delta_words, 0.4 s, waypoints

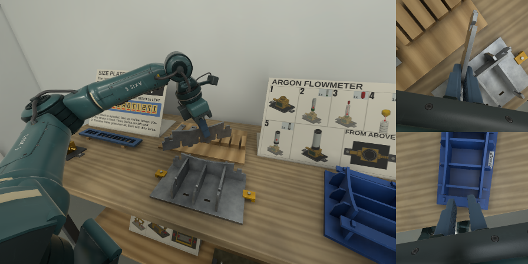R 378 192 166, 11 93 35, 95 1 -31, 20. L 23 234 430, 34 93 14, 36 1 -93, 6. Base. Head 34 28. Camera 367, 0 48 88, 100 0 0

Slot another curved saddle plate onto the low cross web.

R right 0 L left 6 down 1 near 97 cw 26 close 6 B500500500
